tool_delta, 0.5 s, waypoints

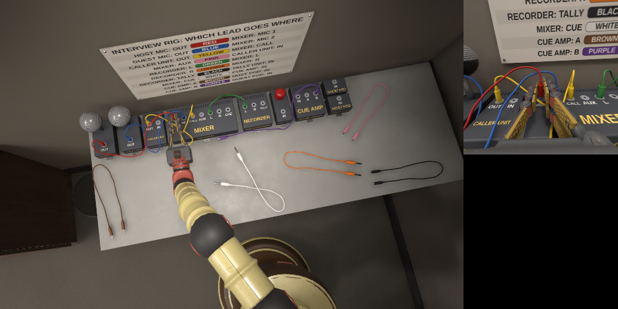R -232 1209 397, -19 6 98, 98 0 19, 12. Base. Camera 1294, -1 98 21, 100 1 0

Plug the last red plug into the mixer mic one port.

R482502498500497500488 B500500500
